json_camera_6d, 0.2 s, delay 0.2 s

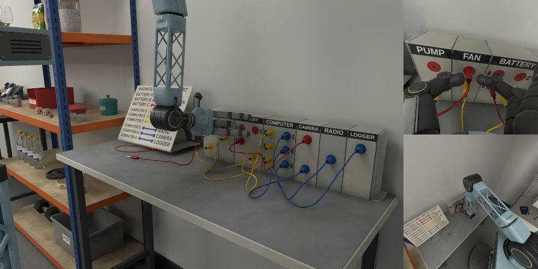R 79 -38 1214, 69 6 72, 72 5 -69, 21, tips 0 -23 158, 30 123 158, 0 21 160, -30 124 158. Base. Camera 412, -1 -97 -24
{"arm": {"position": [0.079, -0.038, 1.214], "rotation": [0.073, -0.997, 0.007, 0.722, 0.048, -0.690], "gripper": 0.021, "thumb": [0.000, -0.023, 0.158], "index": [0.030, 0.123, 0.158], "middle": [0.000, 0.021, 0.160], "ring": [-0.030, 0.124, 0.158]}, "base": [0.000, 0.000, 0.000]}

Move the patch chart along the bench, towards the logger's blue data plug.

{"arm": {"position": [0.057, -0.059, 1.183], "rotation": [0.273, -0.936, 0.222, 0.722, 0.048, -0.690], "gripper": 0.022, "thumb": [0.000, -0.023, 0.158], "index": [0.030, 0.124, 0.157], "middle": [0.000, 0.021, 0.161], "ring": [-0.030, 0.126, 0.157]}, "base": [0.000, 0.000, 0.000]}
